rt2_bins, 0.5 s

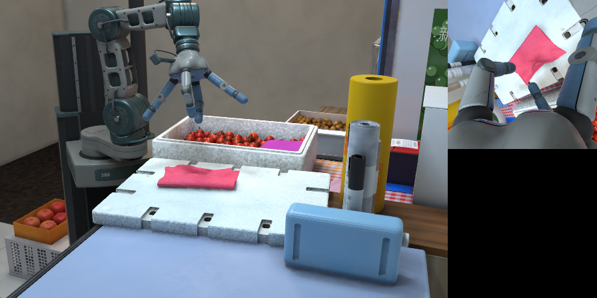R 535 159 185, 50 -7 -86, -72 52 -46, 44, tips 0 -31 158, 124 0 138, 0 32 157, -124 0 138. Camera 1671 -240 501, -87 37 -32, 39 92 1

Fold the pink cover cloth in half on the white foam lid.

1 128 128 128 128 128 128 185 128 128 128 128 128 128 128 128 128 128 128 128
